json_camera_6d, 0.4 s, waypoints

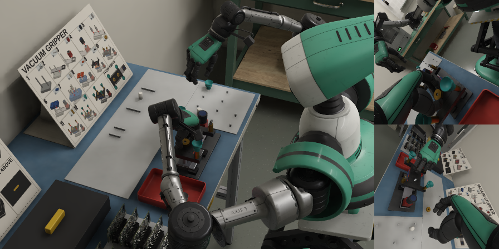R 42 -151 1671, -11 65 75, -78 42 -47, 37, tips 15 21 124, 23 73 125, 7 73 126, -10 40 66, -21 39 59. L -7 51 1540, -13 67 73, -62 52 -59, 20, tips 14 -31 124, 24 -65 125, 6 -66 125, -10 -40 63, -21 -39 58. Base. Camera 1169, 0 -75 -66
{"right": {"position": [0.042, -0.151, 1.671], "rotation": [0.622, 0.636, -0.457, -0.776, 0.420, -0.471], "gripper": 0.037, "thumb": [0.015, 0.021, 0.124], "index": [0.023, 0.073, 0.125], "middle": [0.007, 0.073, 0.126], "ring": [-0.010, 0.040, 0.066], "little": [-0.021, 0.039, 0.059]}, "left": {"position": [-0.007, 0.051, 1.540], "rotation": [0.776, 0.528, -0.346, -0.618, 0.521, -0.589], "gripper": 0.020, "thumb": [0.014, -0.031, 0.124], "index": [0.024, -0.065, 0.125], "middle": [0.006, -0.066, 0.125], "ring": [-0.010, -0.040, 0.063], "little": [-0.021, -0.039, 0.058]}, "base": [0.000, 0.000, 0.000]}

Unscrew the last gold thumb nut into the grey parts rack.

{"right": {"position": [0.042, -0.151, 1.671], "rotation": [0.621, 0.636, -0.457, -0.776, 0.420, -0.471], "gripper": 0.037, "thumb": [0.015, 0.021, 0.124], "index": [0.023, 0.073, 0.125], "middle": [0.007, 0.073, 0.126], "ring": [-0.010, 0.040, 0.065], "little": [-0.021, 0.039, 0.059]}, "left": {"position": [-0.005, 0.050, 1.539], "rotation": [0.985, 0.084, 0.153, 0.059, 0.664, -0.745], "gripper": 0.005, "thumb": [0.016, -0.045, 0.120], "index": [0.022, -0.056, 0.123], "middle": [0.006, -0.060, 0.123], "ring": [-0.009, -0.040, 0.058], "little": [-0.020, -0.039, 0.055]}, "base": [0.000, 0.000, 0.000]}
